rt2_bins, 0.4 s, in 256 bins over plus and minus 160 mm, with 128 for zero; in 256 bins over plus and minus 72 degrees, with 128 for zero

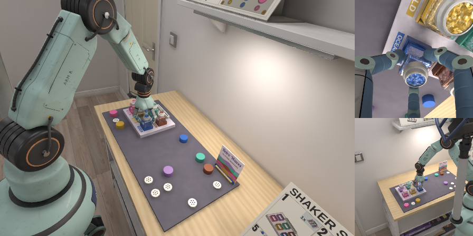R 420 220 80, 5 1 -100, 100 -5 5, 40, tips 0 -23 146, 22 12 146, -31 18 146. Base. Camera 89 -485 685, 49 64 -60, 84 -54 10

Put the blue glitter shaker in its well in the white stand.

0 128 128 127 128 128 128 179 128 125 128 139 131 131 119 130 130 128 128 128
